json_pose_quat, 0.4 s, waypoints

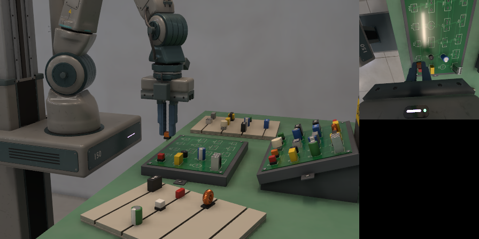R 385 -113 85, 0 0 -100, 100 -1 0, 12. Camera 699 -937 327, -32 92 -24, 94 33 1
{"arm": {"position": [0.385, -0.113, 0.085], "rotation": [0.001, 0.709, 0.705, -0.001], "gripper": 0.012}}

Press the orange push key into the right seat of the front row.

{"arm": {"position": [0.385, -0.112, 0.077], "rotation": [0.001, 0.709, 0.705, 0.000], "gripper": 0.000}}
